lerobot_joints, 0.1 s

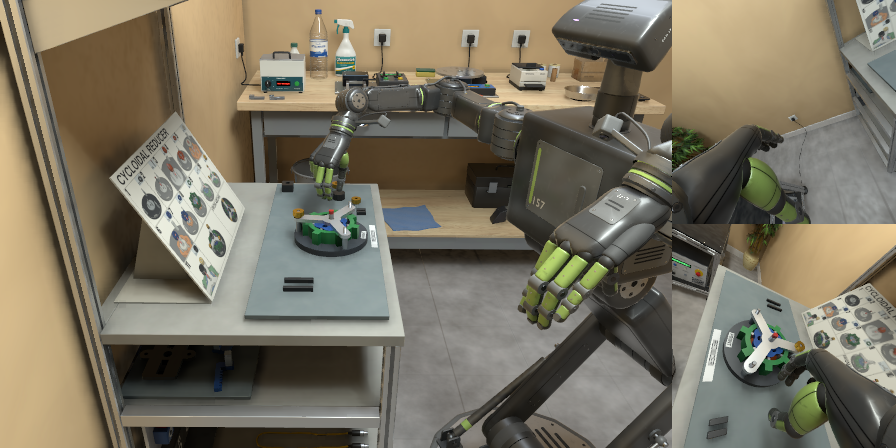R joints 90 98 -86 107 110 -62 -34, 381 -438 89, 0 -1 -100, 79 61 -1, 40, tips 15 20 124, 24 75 125, 6 75 126, -10 40 66, -21 39 60. L joints 118 80 -74 129 -87 97 -130, 350 305 261, -1 0 -100, -100 -1 1, 96, tips 15 12 123, 21 -106 124, 4 -106 125, -13 -107 122, -28 -104 102. Torso joints 359. Base. Camera 781 691 618, -30 -83 -46, -94 34 1
{"right_j1.pos": 89.7, "right_j2.pos": 97.9, "right_j3.pos": -86.4, "right_j4.pos": 106.5, "right_j5.pos": 109.9, "right_j6.pos": -61.6, "right_j7.pos": -33.6, "right_grip.pos": 42, "right_thumb_x.pos": 15.0, "right_thumb_y.pos": 19.7, "right_thumb_z.pos": 124.1, "right_index_x.pos": 23.5, "right_index_y.pos": 75.2, "right_index_z.pos": 125.3, "right_middle_x.pos": 6.2, "right_middle_y.pos": 74.8, "right_middle_z.pos": 125.5, "right_ring_x.pos": -9.8, "right_ring_y.pos": 40.4, "right_ring_z.pos": 66.3, "right_little_x.pos": -21.4, "right_little_y.pos": 39.1, "right_little_z.pos": 59.8, "left_j1.pos": 117.6, "left_j2.pos": 79.9, "left_j3.pos": -73.7, "left_j4.pos": 129.4, "left_j5.pos": -86.7, "left_j6.pos": 96.8, "left_j7.pos": -130.1, "left_grip.pos": 100, "left_thumb_x.pos": 15.1, "left_thumb_y.pos": 12.0, "left_thumb_z.pos": 123.1, "left_index_x.pos": 21.1, "left_index_y.pos": -105.7, "left_index_z.pos": 124.2, "left_middle_x.pos": 4.0, "left_middle_y.pos": -106.2, "left_middle_z.pos": 125.3, "left_ring_x.pos": -12.5, "left_ring_y.pos": -106.9, "left_ring_z.pos": 121.5, "left_little_x.pos": -28.1, "left_little_y.pos": -104.4, "left_little_z.pos": 102.2, "t1.pos": 359.1, "forward.pos": 0.0, "left.pos": 0.0, "turn_left.pos": 0.0}

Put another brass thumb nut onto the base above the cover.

{"right_j1.pos": 91.5, "right_j2.pos": 105.5, "right_j3.pos": -90.6, "right_j4.pos": 106.9, "right_j5.pos": 114.3, "right_j6.pos": -63.3, "right_j7.pos": -43.5, "right_grip.pos": 43, "right_thumb_x.pos": 15.1, "right_thumb_y.pos": 18.7, "right_thumb_z.pos": 124.2, "right_index_x.pos": 23.5, "right_index_y.pos": 75.4, "right_index_z.pos": 124.6, "right_middle_x.pos": 6.1, "right_middle_y.pos": 75.0, "right_middle_z.pos": 125.6, "right_ring_x.pos": -9.9, "right_ring_y.pos": 40.4, "right_ring_z.pos": 66.8, "right_little_x.pos": -21.2, "right_little_y.pos": 39.1, "right_little_z.pos": 60.4, "left_j1.pos": 118.0, "left_j2.pos": 79.8, "left_j3.pos": -74.0, "left_j4.pos": 129.3, "left_j5.pos": -86.6, "left_j6.pos": 96.9, "left_j7.pos": -130.0, "left_grip.pos": 100, "left_thumb_x.pos": 15.1, "left_thumb_y.pos": 12.0, "left_thumb_z.pos": 123.1, "left_index_x.pos": 21.1, "left_index_y.pos": -105.6, "left_index_z.pos": 124.2, "left_middle_x.pos": 4.0, "left_middle_y.pos": -106.2, "left_middle_z.pos": 125.3, "left_ring_x.pos": -12.5, "left_ring_y.pos": -106.9, "left_ring_z.pos": 121.5, "left_little_x.pos": -28.1, "left_little_y.pos": -104.4, "left_little_z.pos": 102.2, "t1.pos": 358.4, "forward.pos": 0.0, "left.pos": 0.0, "turn_left.pos": 0.0}
